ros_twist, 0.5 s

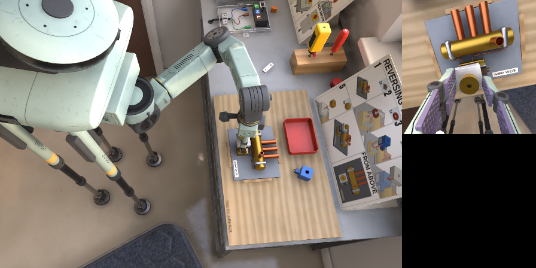R 580 -14 105, 3 2 -100, 2 -100 -2, 42. Base. Camera 510 -438 1053, -7 39 -92, 98 17 0

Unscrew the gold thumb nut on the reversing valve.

twist: {linear: {x: 0.000, y: 0.000, z: 0.000}, angular: {x: 0.00, y: 0.00, z: 0.00}}
gripper: {position: 0.002}
cmd_vel: {linear: {x: 0.000, y: 0.000}, angular: {z: 0.000}}
